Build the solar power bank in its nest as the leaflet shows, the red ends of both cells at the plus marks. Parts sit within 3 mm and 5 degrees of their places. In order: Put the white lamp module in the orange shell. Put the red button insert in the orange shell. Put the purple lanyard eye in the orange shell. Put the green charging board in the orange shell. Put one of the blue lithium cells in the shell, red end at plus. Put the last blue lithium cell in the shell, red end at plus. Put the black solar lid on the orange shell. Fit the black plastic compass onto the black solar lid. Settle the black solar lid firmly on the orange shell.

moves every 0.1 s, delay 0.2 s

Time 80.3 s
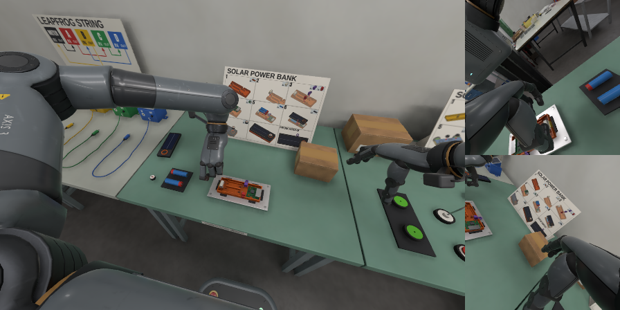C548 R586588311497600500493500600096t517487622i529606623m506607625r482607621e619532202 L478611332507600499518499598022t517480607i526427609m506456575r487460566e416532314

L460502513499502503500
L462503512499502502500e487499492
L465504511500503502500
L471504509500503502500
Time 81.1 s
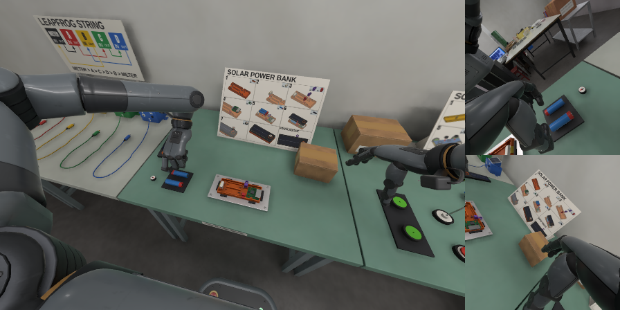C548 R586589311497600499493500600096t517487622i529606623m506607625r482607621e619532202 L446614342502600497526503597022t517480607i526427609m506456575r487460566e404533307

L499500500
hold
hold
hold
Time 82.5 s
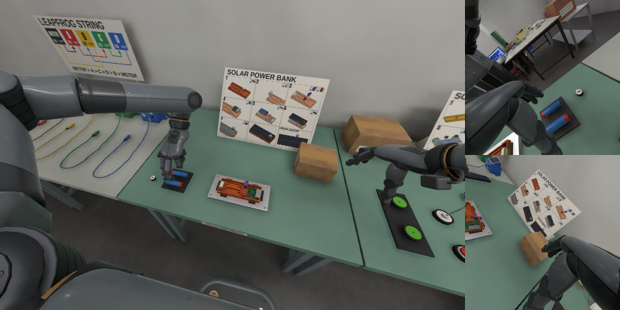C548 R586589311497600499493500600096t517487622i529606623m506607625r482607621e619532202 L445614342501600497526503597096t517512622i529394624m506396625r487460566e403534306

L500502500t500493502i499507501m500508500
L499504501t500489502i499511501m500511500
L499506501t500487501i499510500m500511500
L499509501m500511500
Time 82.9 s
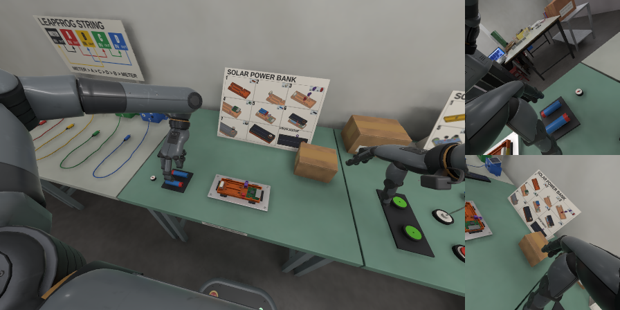C548 R586589311497600499493500600096t517487622i529606623m506607625r482607621e619532202 L445615342501600497526503597096t517512622i529397625m506395625r487460566e403534307

L498510501i500505499m500512500
L498511500t500495499i499508499m500512500
L498511500t500491499i499509499m500512499
L499510500500501500500t500490500i499510500m500512500
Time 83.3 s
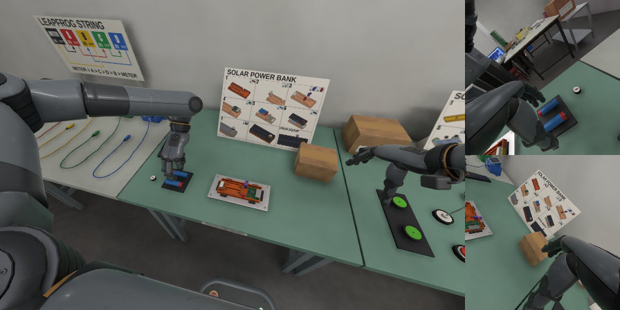C548 R586589311497600499493500600096t517487622i529606623m506607625r482607621e619532202 L444618343501600497526503596071t517497625i528410625m506409625r487460566e404536307

L499507501t500490500i499512500m500512500
L499505500t500489500i499511500m500505500
L500503500t500490500i499506500m500504500
L500501500t500501500i500501500m500502500
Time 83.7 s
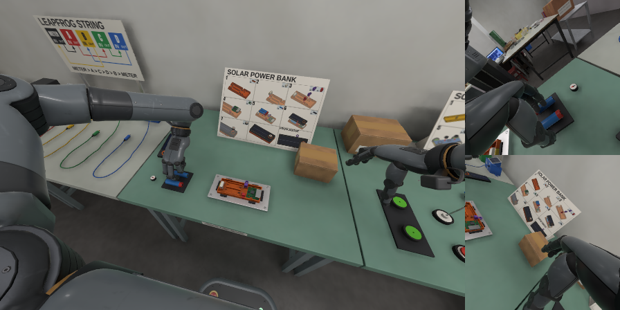C548 R586589311497600499493500600096t517487622i529606623m506607625r482607621e619532202 L444623343501600496527503596046t517487624i526423625m506426625r487460566e404538308

Lt500497499i500504499m500504499r500500499
Lt500497500i500501500m500501500r500500501
Li500502500m500501500r500500501
L500500500t500499500i500499500m500499500r500500501
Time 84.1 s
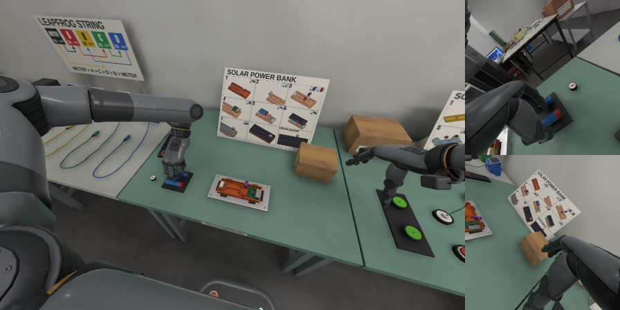C548 R586589311497600499493500600096t517487622i529606623m506607625r482607621e619532202 L443623343501600496527503596035t517481624i526430625m506431624r487460566e404538308

L500502499t500498500m500499500e502497501
L501504499
L501505499
L500505499
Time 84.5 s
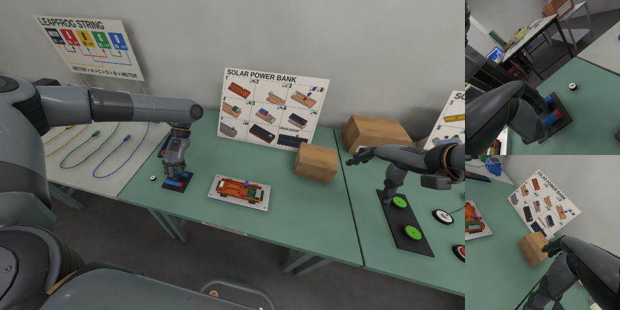C548 R586589311497600499493500600096t517487622i529606623m506607625r482607621e619532202 L443624343501600496527503596030t517477624i526431624m506431624r487460567e405537308

L500505499
L500505499
L500505500
L500500500
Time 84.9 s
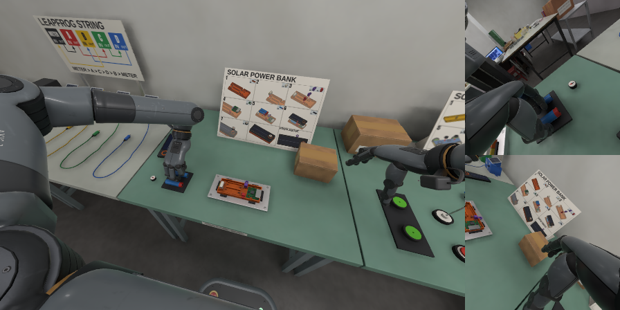C548 R586589311497600499493500600096t517487622i529606623m506607625r482607621e619532202 L444626343501600496527503596029t517476624i526430624m506431624r487460567e405538309

hold
hold
hold
hold
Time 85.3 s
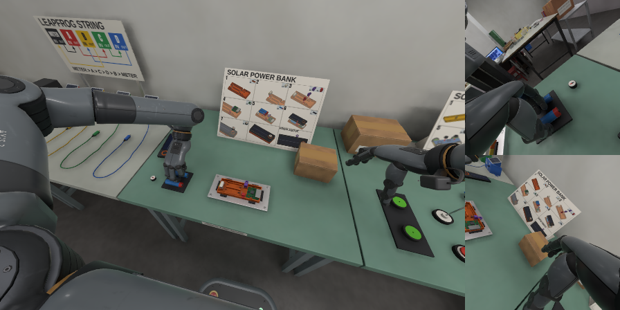C548 R586589311497600499493500600096t517487622i529606623m506607625r482607621e619532202 L444626342501600496527504596029t517476624i526430624m506431624r487460567e405539309

hold
hold
Lt499497500i500501500m500502500
Lt499495500i500504500m500504500
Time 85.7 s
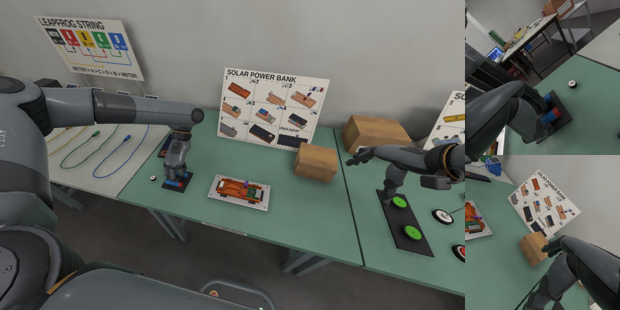C548 R586589311497600499493500600096t517487622i529606623m506607625r482607621e619532202 L444626342501600496527503596029t517476624i526430624m506431624r487460567e405538309

Lm500504500
Lt500496500i500504500m500505500
Lt500496500i500504500m500505500
Lt500496500i500504500m500505500
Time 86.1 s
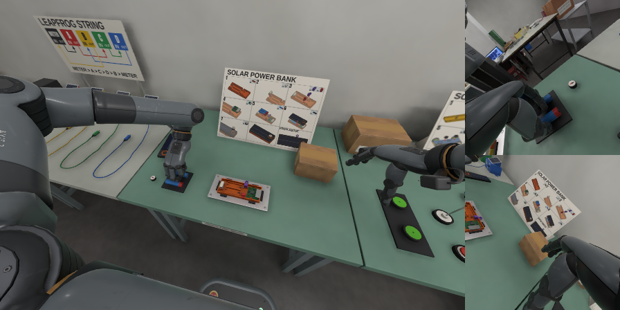C548 R586589311497600499493500600096t517487622i529606623m506607625r482607621e619532202 L444626342501600496527503596022t516472624i525433624m506434624r487460567e405538309

Lt500498500i500504500m500505500
Lt500501500i500504500m500505500
Li500504500m500505500
Li500504500m500499500
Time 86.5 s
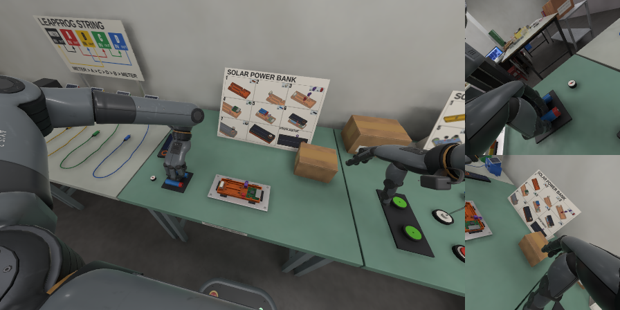C548 R586589311497600499493500600096t517487622i529606623m506607625r482607621e619532202 L444626342501600496527503596014t517469624i525438624m506439625r487460567e405538309

Li500504501
Li500504500
Lt501494499i500501499m500504499r500500499
Lt501491498i500502498m500506498r500500497
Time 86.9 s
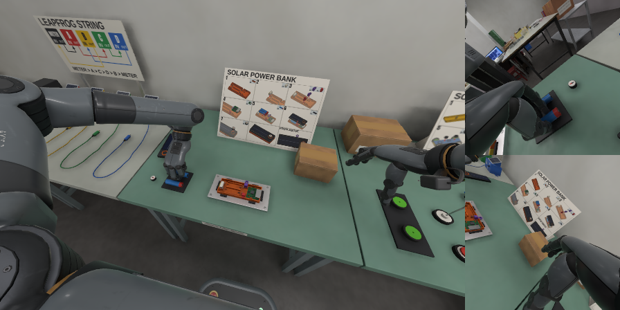C548 R586589311497600499493500600096t517487622i529606623m506607625r482607621e619532202 L444626342501600496527503596013t516471624i525442625m506440625r487460567e405538309

hold
Lt500494498m500503499
Lt500499500i500501500m500501500r500500501
Lt500502500i500499500m500499500r500500502
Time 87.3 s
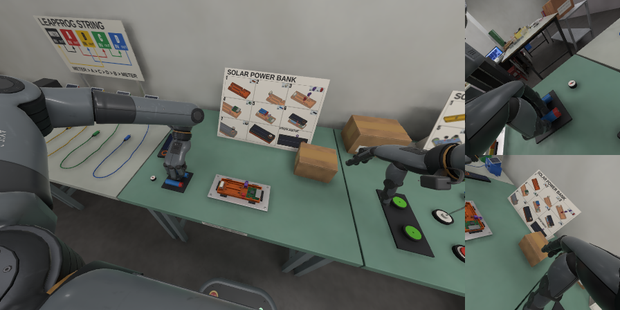C548 R586589311497600499493500600096t517487622i529606623m506607625r482607621e619532202 L444626342501600496527503596010t517469624i524442624m506442624r487460565e405538309

Lt500502500i500498500m500498500
Lt500503500i500497500m500497500
Lt500503500i500497500m500497500
Lt500504500i500496500m500496500
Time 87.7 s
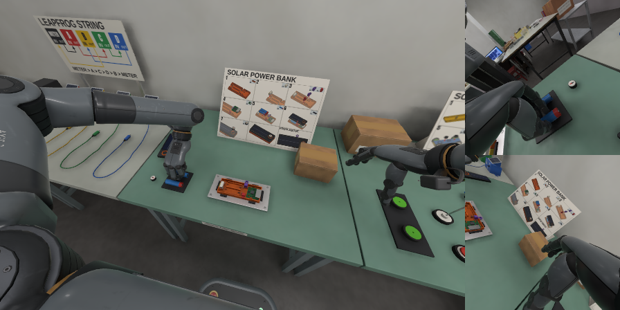C548 R586589311497600499493500600096t517487622i529606623m506607625r482607621e619532202 L444626342501600496527503596013t516470624i525441624m506441624r487460566e405538309

Lt500501500i500495500m500495500
Lt500499500
Lr500500501
L500500500499500500500
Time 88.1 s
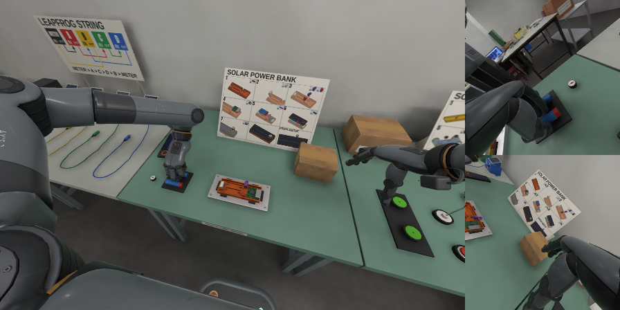C548 R586589311497600499493500600096t517487622i529606623m506607625r482607621e619532202 L444626342501600496527503596021t516474624i525437624m506437624r487460566e405538309

L501499502494500501500
L501499503490500503500
L501501503492500503500
L500502501496500502500
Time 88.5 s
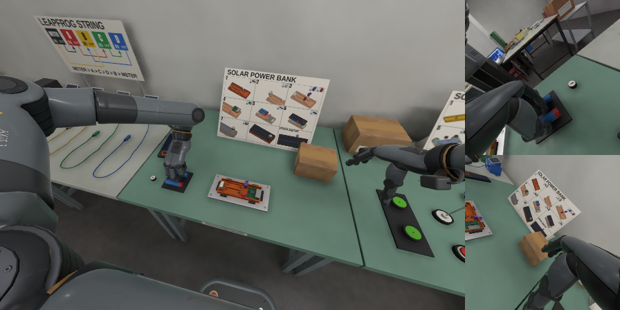C547 R586589311497600500493500600096t517487622i529606623m506607625r482607621e619532202 L444626343500600493527507596022t516472624i525434624m506434624r487460567e407539310

L500501500498500501500
L499501499498500501500
L500502500498500501500
L500502501498500500500
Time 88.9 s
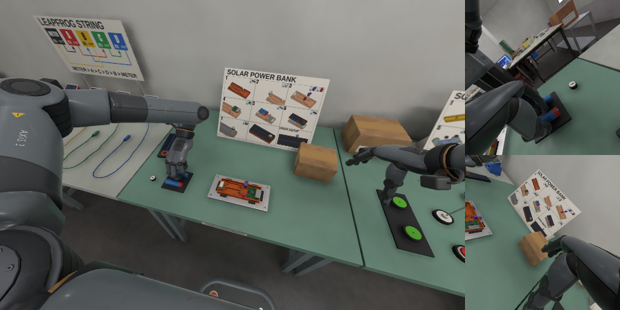C548 R586589311497600499493500600096t517487622i529606623m506607625r482607621e619532202 L444626343497599484526516595022t516472624i525434624m506434624r487460567e410542313

L500501500498500500500
hold
hold
hold
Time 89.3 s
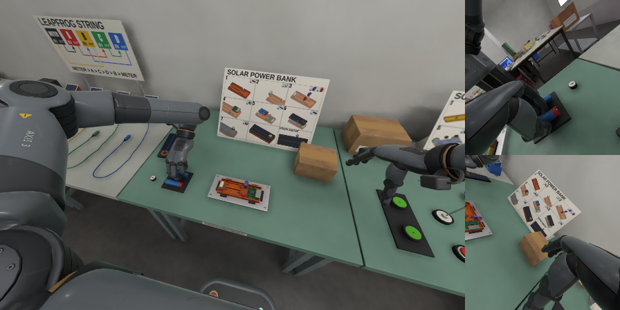C548 R586589311497600499493500600096t517487622i529606623m506607625r482607621e619532202 L444627343497598481526519595022t516472624i525434624m506434624r487460567e412543313

hold
Lt500496500i500502500m500503500
Lt500494500i500504500m500505500
Lm500505500
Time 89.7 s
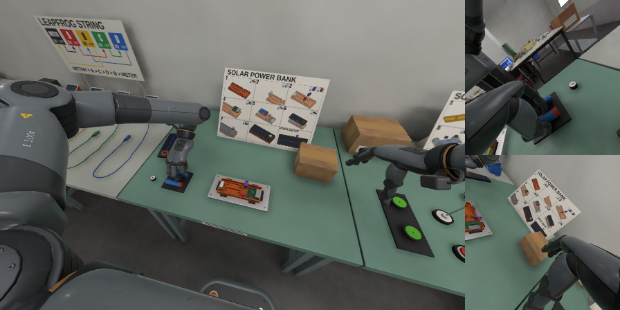C548 R586589311497600499493500600096t517487622i529606623m506607625r482607621e619532202 L444627343497598481526519595022t516472624i525434624m506434624r487460567e412543314

Lt501500500i500504500m500505500
L500500500i500504500m500501500
Li500504500m500500499
Lt500496499i500500499m500502499
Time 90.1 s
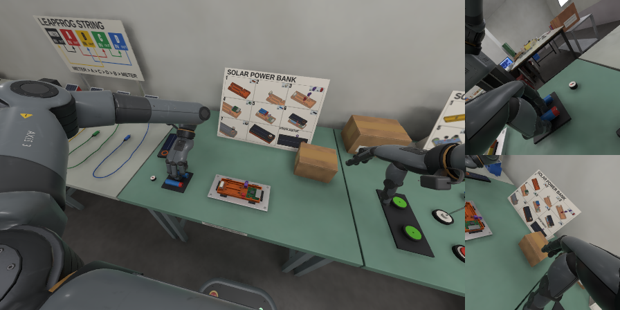C548 R586589311497600499493500600096t517487622i529606623m506607625r482607621e619532202 L444627343497598481526519595015t516469624i525438624m506438625r487460567e412543314

Lt500490498i500502499m500504499r500500498
Lt501486496i500504498m500506498r500500497
Lt501485495i500506498m500507497
Lt502486496r500500497
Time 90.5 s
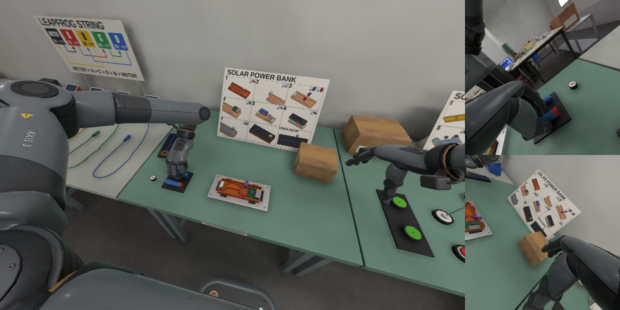C548 R586589311497600499493500600096t517487622i529606623m506607625r482607621e619532202 L444627343497598481526519595015t517470624i525439624m506439624r487460567e412543314

Lt501487496r500500497
L500499500r500500497
L500498500r500500497
L500496500
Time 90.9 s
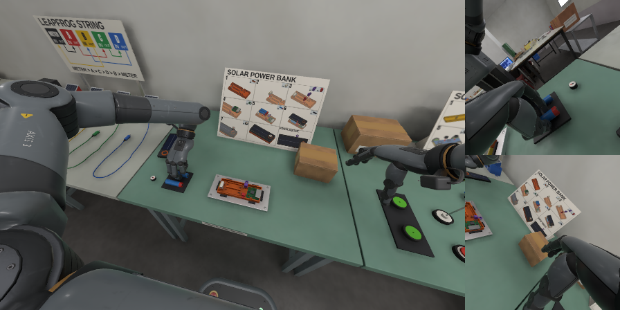C548 R586589311497600499493500600096t517487622i529606623m506607625r482607621e619532202 L444627343497598481526519595012t517468623i525439624m506440624r487460563e412543314

L500495500r500499497
L500494500
L500494500
L500493500m500508497r500499498
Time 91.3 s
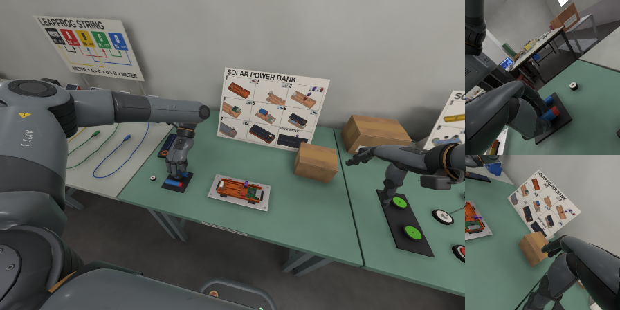C548 R586589311497600499493500600096t517487622i529606623m506607625r482607621e619532202 L444626343497598481526519595012t516468623i525439624m506440624r487460560e412542313

L500492499
L500492499
L500493500
L500495500
